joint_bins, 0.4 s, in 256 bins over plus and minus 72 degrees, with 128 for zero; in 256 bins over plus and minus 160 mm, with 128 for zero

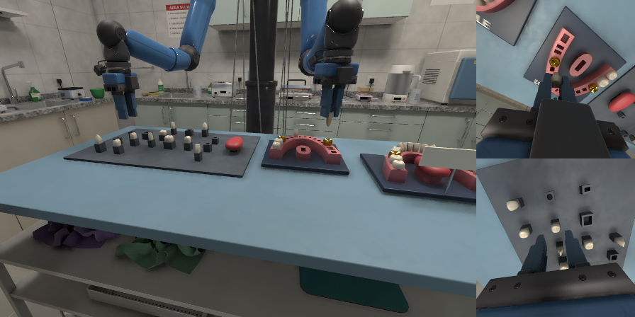R joints 15 23 83 0 -106 -105, 554 -339 1014, 0 0 -100, -100 0 0, 33. L joints 7 16 98 0 -113 17, 517 271 1037, 1 0 -100, 41 -91 0, 18. Torso joints 842. Base. Camera 1162 164 1151, -90 -21 -38, -23 97 0

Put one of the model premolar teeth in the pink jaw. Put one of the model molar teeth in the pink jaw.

128 128 128 128 128 128 89 128 124 130 129 129 128 0 128 128 128 128
